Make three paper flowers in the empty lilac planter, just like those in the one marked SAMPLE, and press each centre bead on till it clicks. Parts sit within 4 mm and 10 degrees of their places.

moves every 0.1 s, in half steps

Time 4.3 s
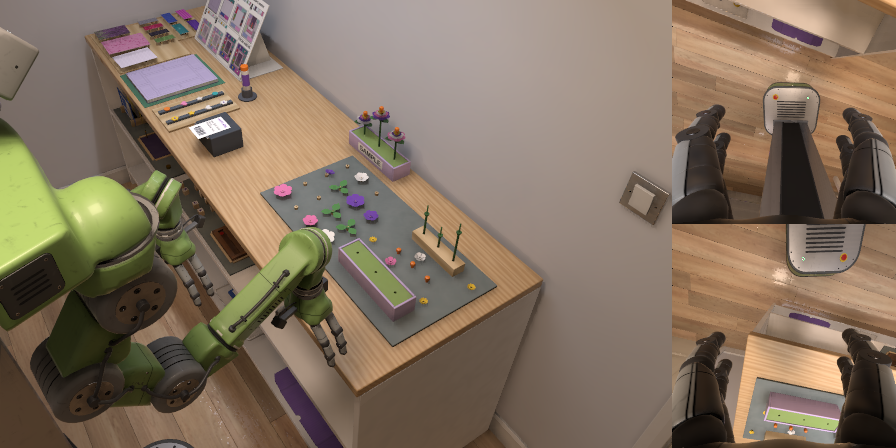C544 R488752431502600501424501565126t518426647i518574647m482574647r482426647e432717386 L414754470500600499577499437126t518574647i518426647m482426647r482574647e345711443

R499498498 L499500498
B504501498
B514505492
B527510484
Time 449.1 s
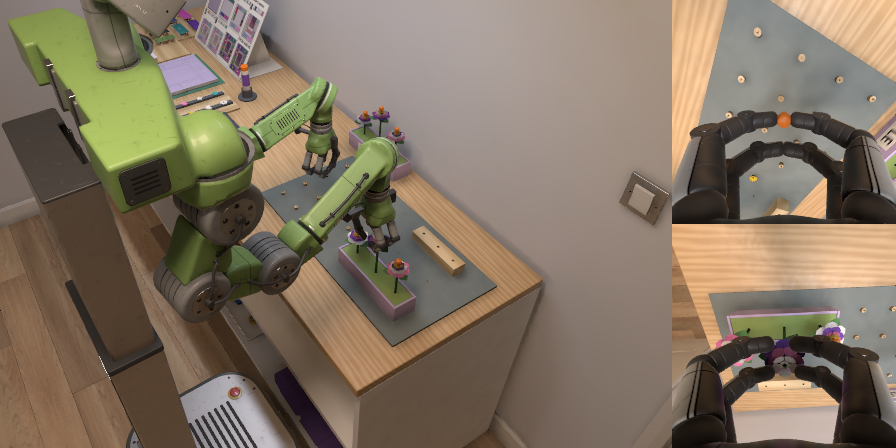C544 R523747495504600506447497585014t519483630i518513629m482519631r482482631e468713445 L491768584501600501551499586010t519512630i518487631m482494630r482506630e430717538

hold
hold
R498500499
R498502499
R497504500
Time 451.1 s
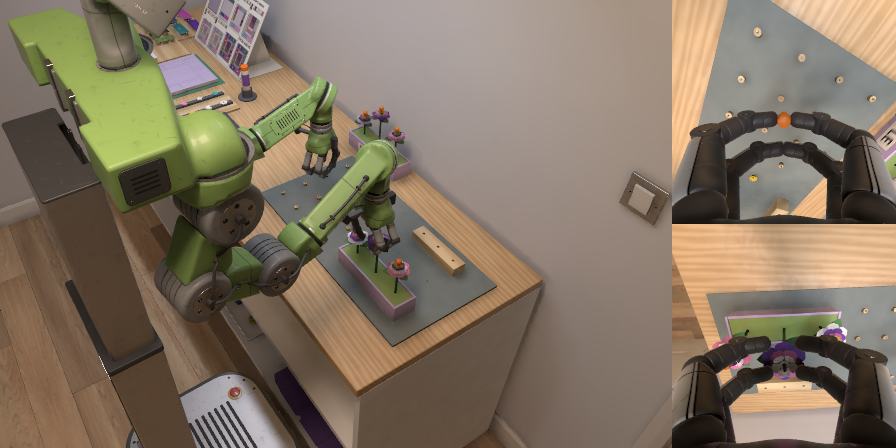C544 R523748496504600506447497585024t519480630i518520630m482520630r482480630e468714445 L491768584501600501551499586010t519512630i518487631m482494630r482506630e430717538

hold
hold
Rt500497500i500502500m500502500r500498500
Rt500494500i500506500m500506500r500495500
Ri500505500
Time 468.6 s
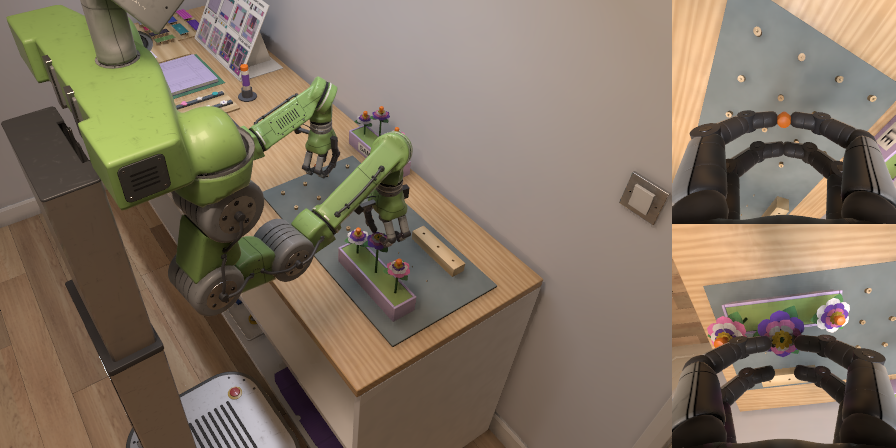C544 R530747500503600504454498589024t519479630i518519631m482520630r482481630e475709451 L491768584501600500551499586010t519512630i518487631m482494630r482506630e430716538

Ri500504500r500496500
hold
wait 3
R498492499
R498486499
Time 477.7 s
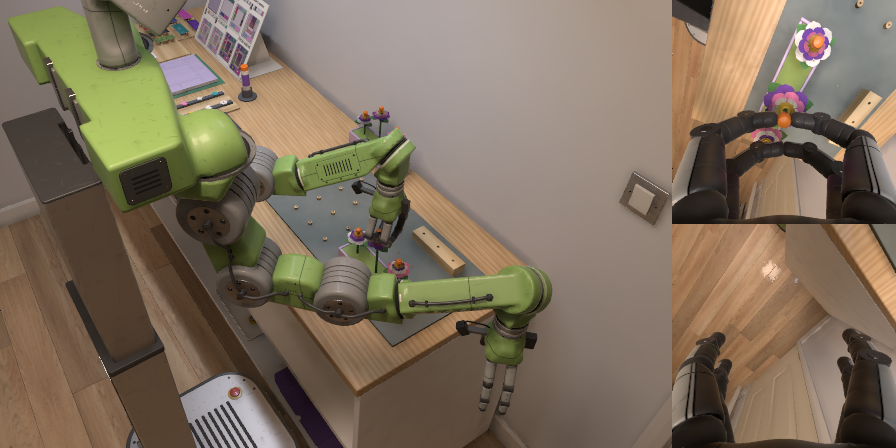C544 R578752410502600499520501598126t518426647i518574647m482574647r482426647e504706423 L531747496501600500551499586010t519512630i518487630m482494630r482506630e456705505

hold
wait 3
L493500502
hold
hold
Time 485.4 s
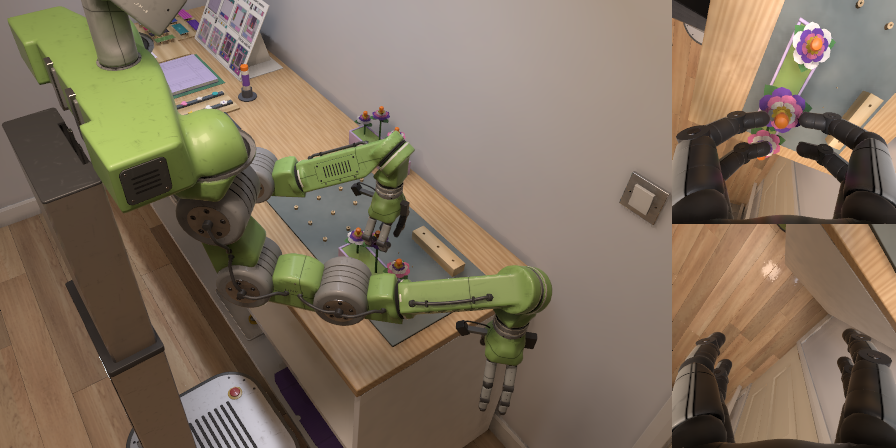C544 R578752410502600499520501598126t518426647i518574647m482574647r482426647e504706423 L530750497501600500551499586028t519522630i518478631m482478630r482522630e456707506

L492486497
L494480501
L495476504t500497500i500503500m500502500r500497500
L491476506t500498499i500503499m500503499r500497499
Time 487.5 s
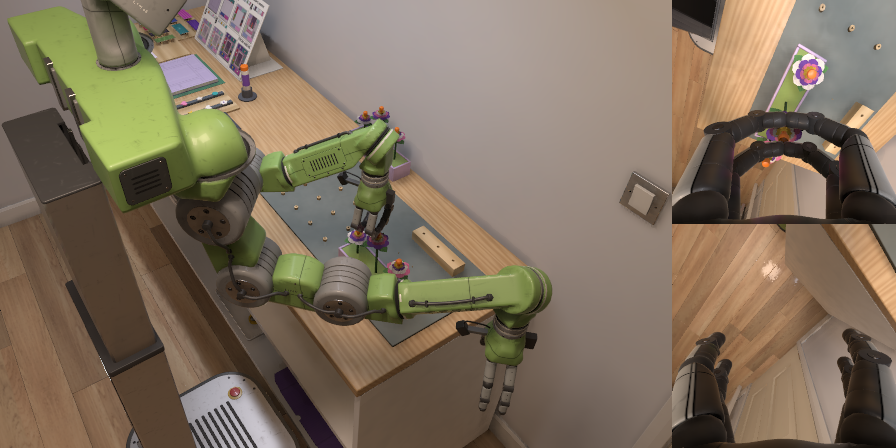C544 R578752410502600499520501598126t518426647i518574647m482574647r482426647e504706423 L522745501501600500551499586000t519507630i518496630m482494631r482506631e449707508

L496502502i500523482
L497504500i500522483
Re503502500 L497506500e500494500
L497504500
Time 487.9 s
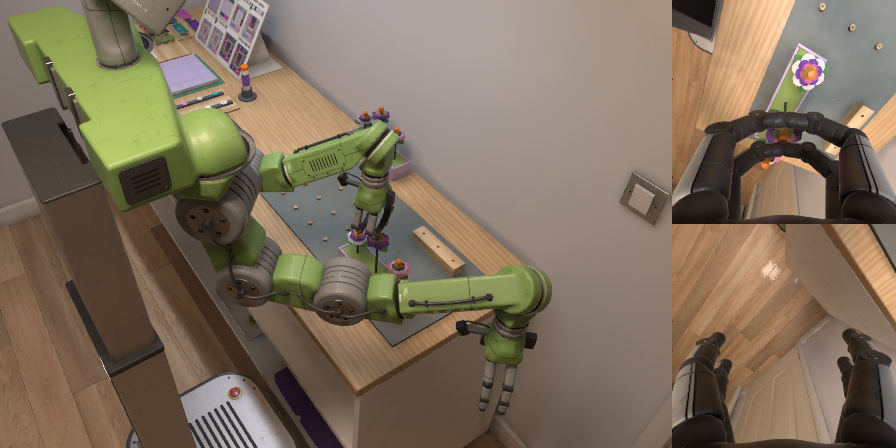C544 R578752410502600499520501598126t518426647i518574647m482574647r482426647e504707423 L523746502501600500551499586000t519506630i518497630m482495630r482505630e449707508

Lm500523483r500477483
L498504503
L498504506
L500504507
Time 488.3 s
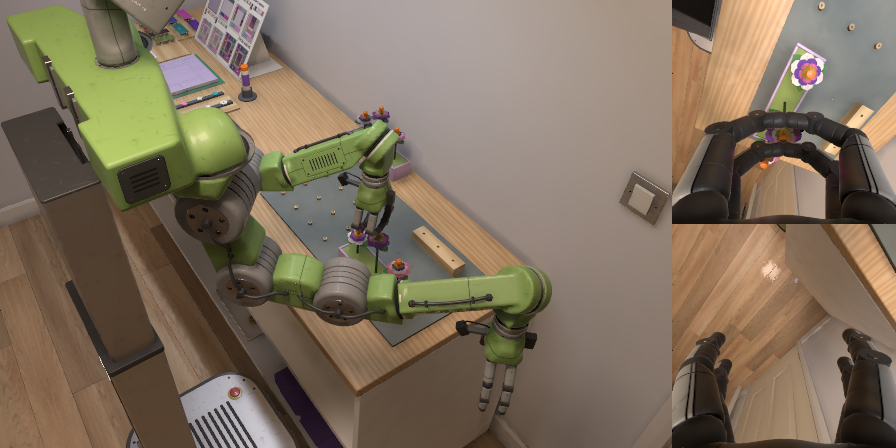C544 R578752410502600499520501598126t518426647i518574647m482574647r482426647e504707423 L523746502501600500551499586000t519506630i518497630m482495630r482505630e449706508

L500504507
L499506504
L496508502
L494510501
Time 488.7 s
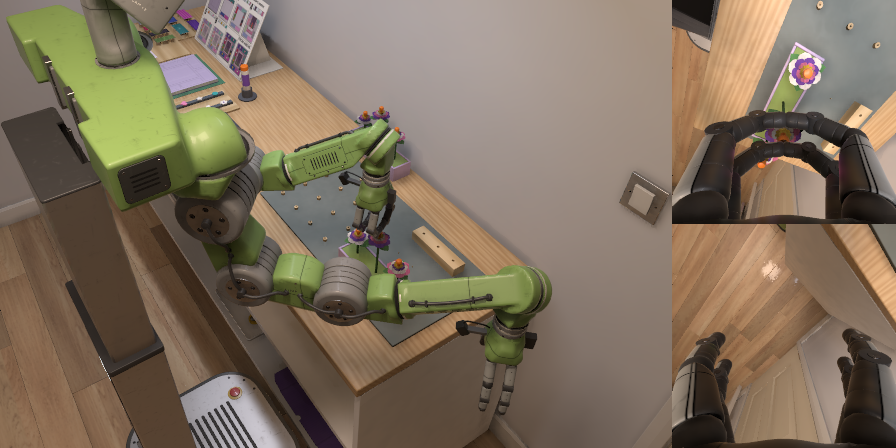C544 R578752410502600499520501598126t518426647i518574647m482574647r482426647e504707423 L523746503502600500551499586000t519506630i518497630m482495630r482505630e449706508

L493512502
L493514502
L494516501
hold
L494516501
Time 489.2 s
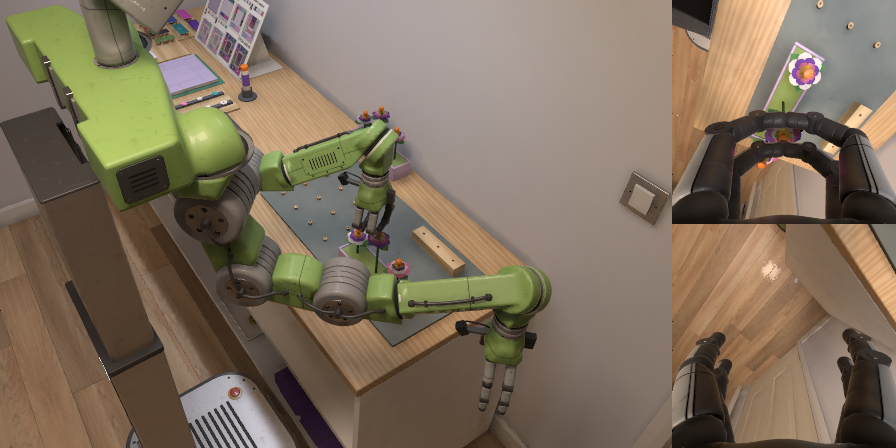C544 R577752410502600499520501598126t518426647i518574647m482574647r482426647e504707423 L523746503503600500551499586000t519506630i518497630m482495629r482505630e449707508

hold
Le501494498
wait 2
L494512501
L494510501
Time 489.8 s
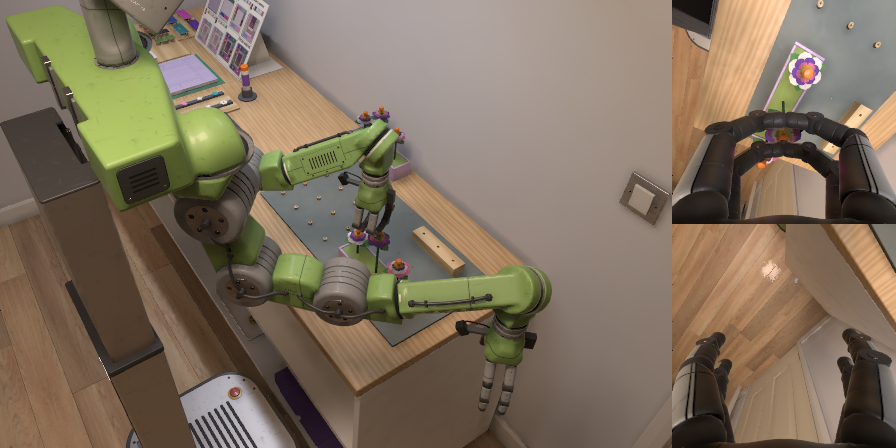C544 R577752410502600499520501598126t518426647i518574647m482574647r482426647e504707423 L523746503502600500551499586000t519506630i518497630m482495630r482505630e449706508

L494506501
L494504501
L494502501
L494500501
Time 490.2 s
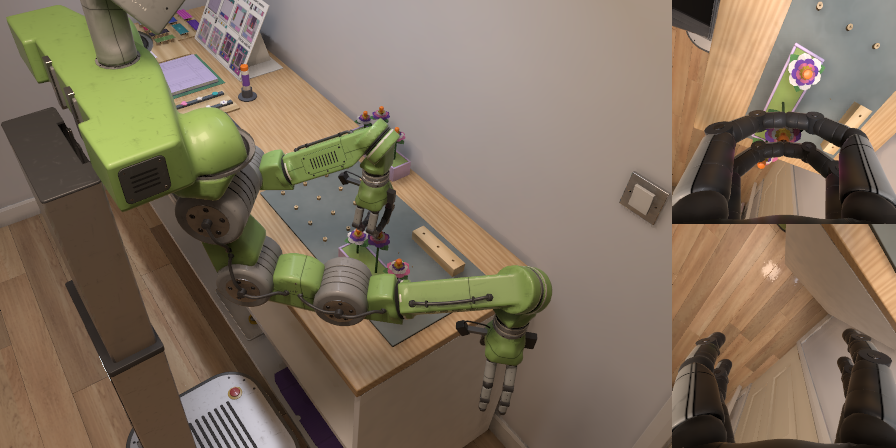C544 R578752410502600499520501598126t518426647i518574647m482574647r482426647e504707423 L523746503501600500551499586000t519506630i518497630m482495630r482505630e449706508

hold
L496500499
L496498499
L496496499
L497494500
L497490500
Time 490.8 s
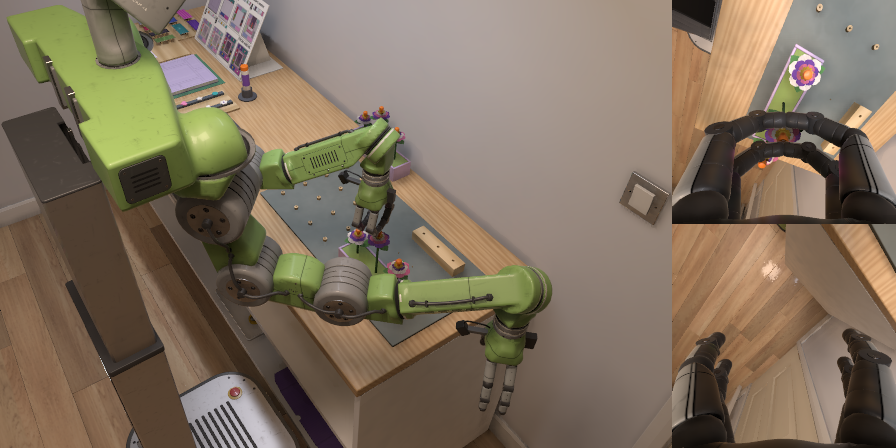C544 R578752410502600499520501598126t518426647i518574647m482574647r482426647e504707423 L523745503501600500551499586000t519506630i518497630m482495630r482505630e449705508

hold
hold
hold
hold
L497502500
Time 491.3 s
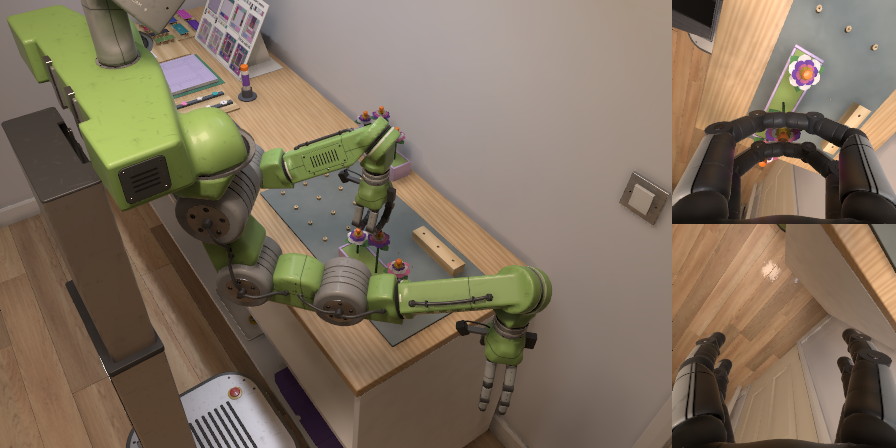C544 R578752410502600499520501598126t518426647i518574647m482574647r482426647e504707423 L523745503501600500551499586000t519506630i518497630m482495630r482505630e449704508

hold
L497504500
hold
L497502500
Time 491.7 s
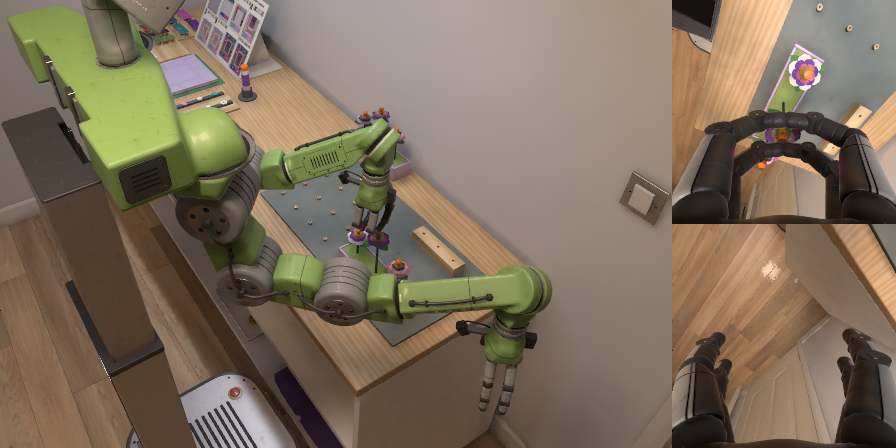C544 R578752410502600499520501598126t518426647i518574647m482574647r482426647e504707423 L523746503501600500551499586000t519506630i518497630m482495630r482505630e449705508

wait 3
Lt500487491i500520485m500521485r500479485
Lt500493495i500510492m500511492r500489492
Lt500501500i500498499m500500499r500501499
Lt500503501i500494501m500495501r500505501
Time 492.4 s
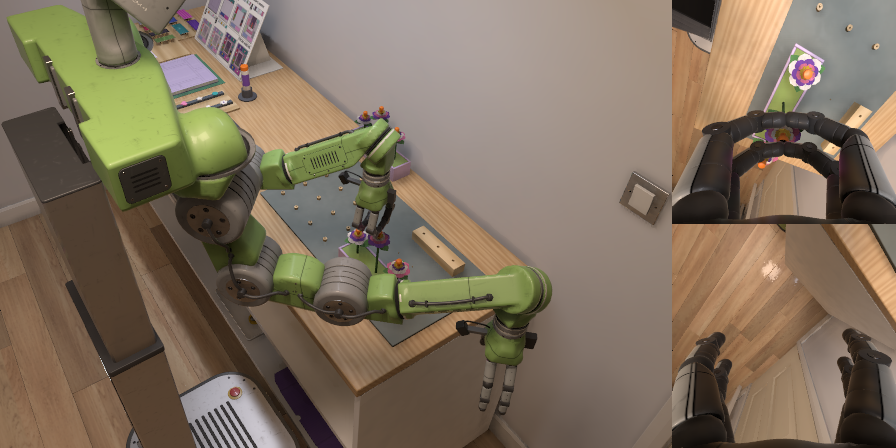C544 R578752410502600499520501598126t518426647i518574647m482574647r482426647e504707423 L523746503501600500551499586000t519507630i518494630m482494630r482506630e449705508

Lm500496500
Lm500497500
Lt499503500i500497500m500497500r500503500
hold
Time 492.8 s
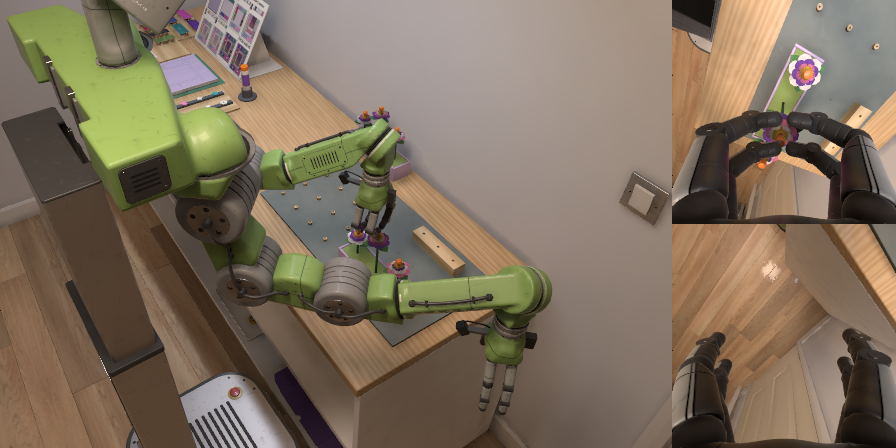C544 R578752410502600499520501598126t518426647i518574647m482574647r482426647e504707423 L523746503501600500551499586005t518511630i518490631m482490630r482510631e449705508

Lt500502500i500498500
hold
Lt500502500i500497500m500498500r500502500
L497496500i500498500
Lm500498500
hold
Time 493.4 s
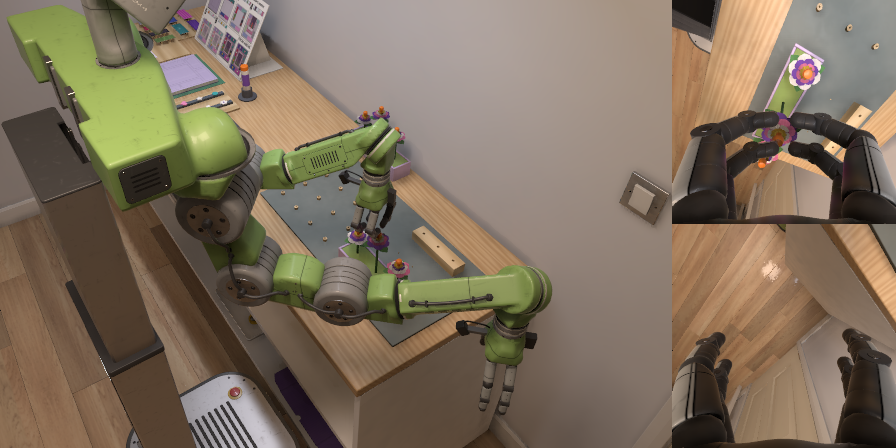C544 R578752410502600499520501598126t518426647i518574647m482574647r482426647e504707423 L523745503501600500551499586011t518513630i518487631m482487631r482513631e449705508

Lt500502500i500498500m500497500r500503500
L496498502
L496496502t500504500i500495500m500496500r500504500
L494494501
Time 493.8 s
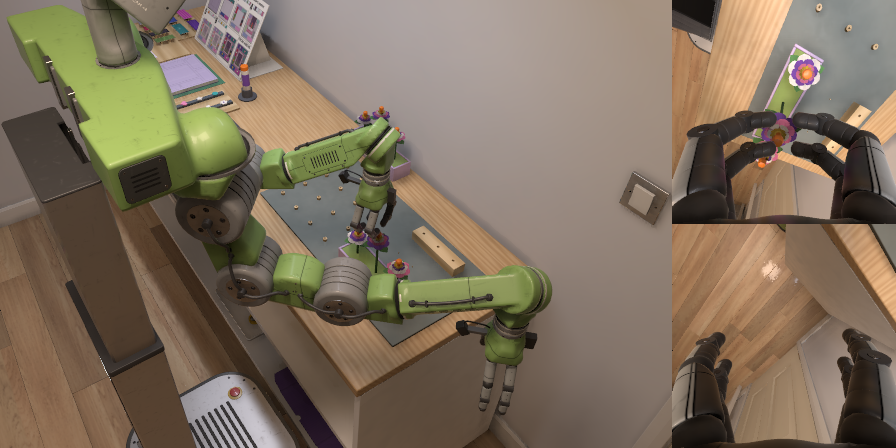C544 R578752410502600499520501598126t518426647i518574647m482574647r482426647e504707423 L523745503501600500551499586017t518516630i518484631m482484631r482516631e449705508

L496492499t500504500i500495500m500496500r500504500
L496492499t500503500m500496500r500504500
L497492500
hold
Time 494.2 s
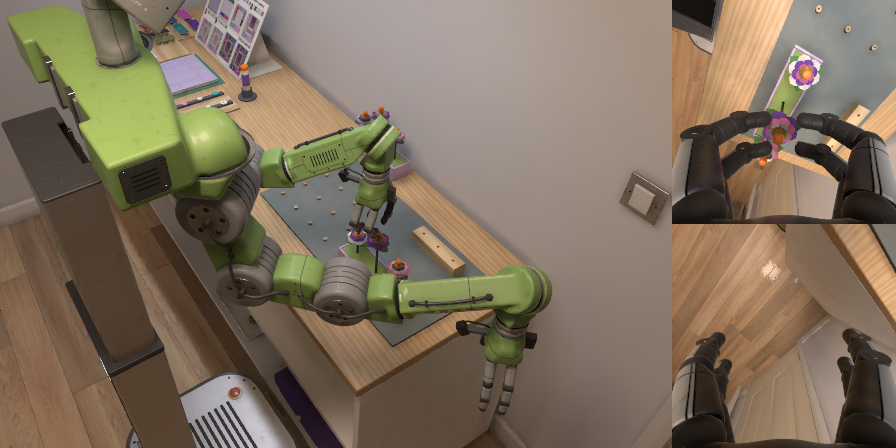C544 R578752410502600499520501598126t518426647i518574647m482574647r482426647e504707423 L523744503501600500551499586024t518520630i518480631m482480631r482520631e449704508

hold
hold
L495500496t500494500i500505500m500505500r500495500
L495500494
L496500492t500495500i500505500m500505500r500495500
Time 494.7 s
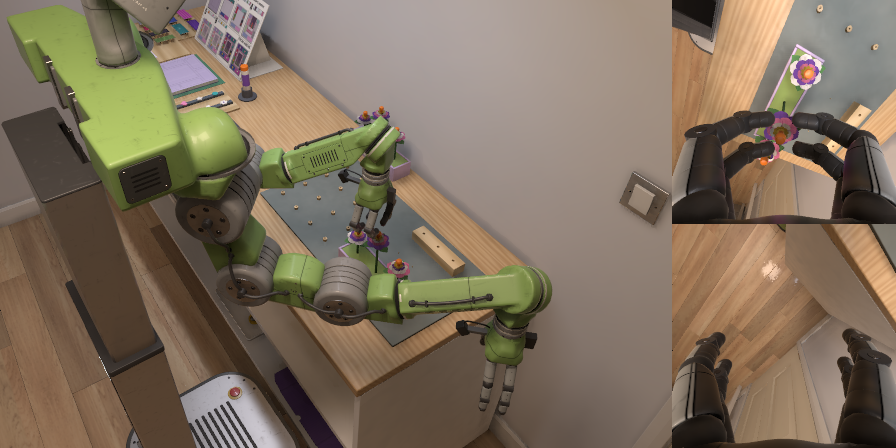C544 R578752410502600499520501598126t518426647i518574647m482574647r482426647e504707423 L523744502501600500551499586015t518515630i518484631m482483631r482517631e449704508

L498498493t500497500i500505500m500505500r500494500
L496500495i500505500m500505500r500494500
L497502498t500498500i500505500m500505500r500494500
L497504500t500497500i500505500m500505500r500494500
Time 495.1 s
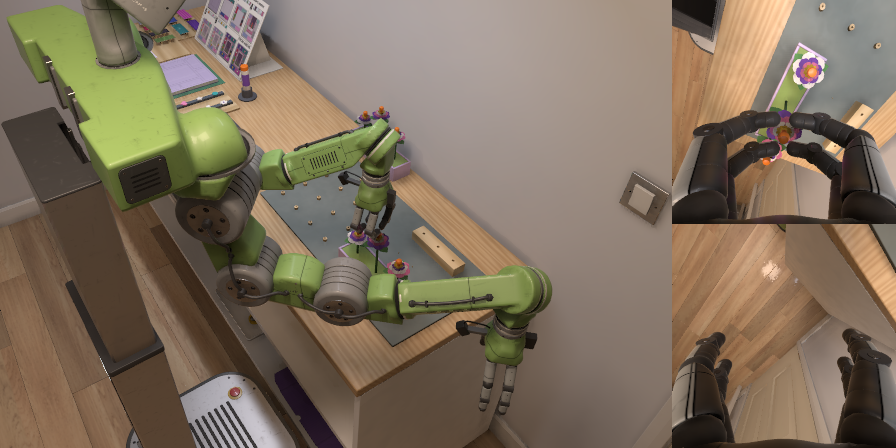C544 R578752410502600499520501598126t518426647i518574647m482574647r482426647e504707423 L523745501501600500551499586007t518512630i518489631m482489631r482510631e449704507

L497504500t500497500i500505500m500505500r500494500
L497504500t500496500i500505500m500505500r500495500
L497504500t500496500i500505500m500505500
L497504500t500496500r500498499
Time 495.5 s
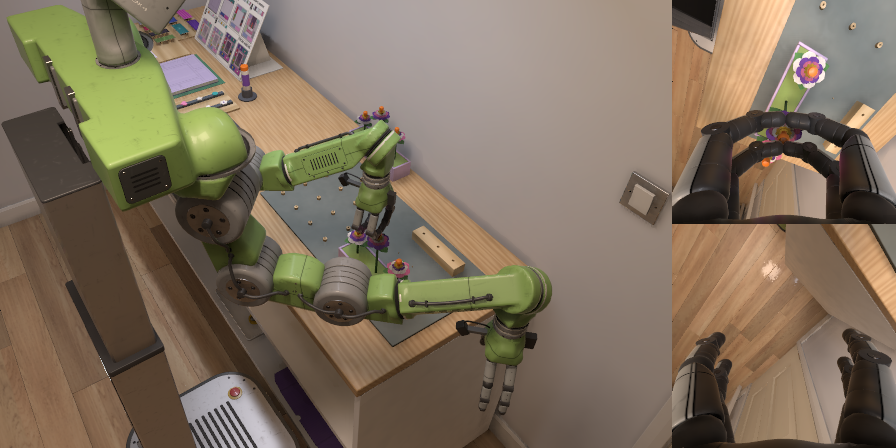C544 R578752410502600499520501598126t518426647i518574647m482574647r482426647e504707423 L523746501501600500551499586000t518507631i518494632m482493632r482506631e449705507

L496504502t500500499i500502499m500502499r500498499
Lt500498498i500505497m500506497r500494497
L496502505t500496497i500508495m500508496r500492496
L496502505m500508496r500492496
L497502508
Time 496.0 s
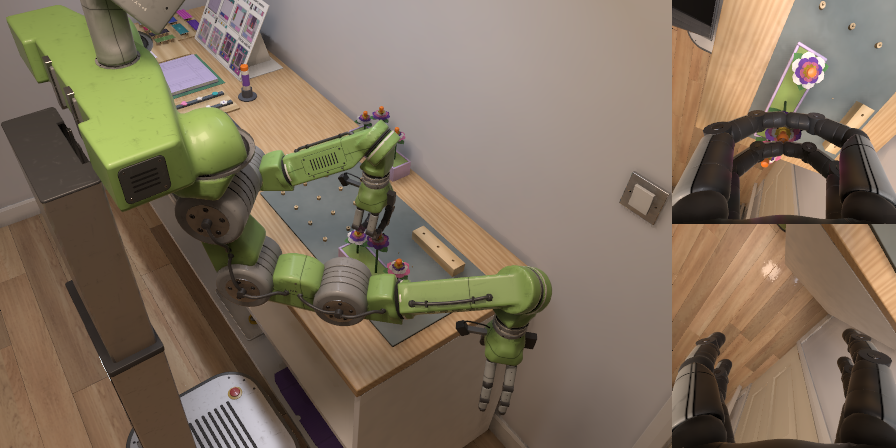C544 R578752410502600499520501598126t518426647i518574647m482574647r482426647e504707423 L523746501501600500551499586000t518507630i518496631m482494631r482505631e449705508

L497502508
hold
hold
L496502502
Le503488500
